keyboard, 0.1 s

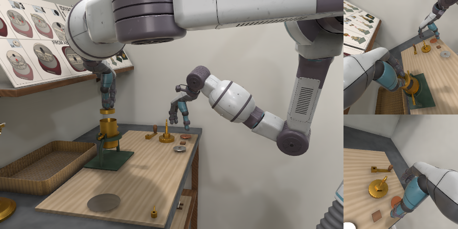R 36 349 1235, 0 100 0, -48 0 87, 104, tips 21 -4 153, 30 121 155, 6 120 154. L -230 197 967, 0 100 0, -2 0 -100, 6, tips 21 -44 152, 31 -69 154, 5 -71 154. Base. Camera 433, 0 24 97, 100 0 0

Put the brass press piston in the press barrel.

L> f4 x6
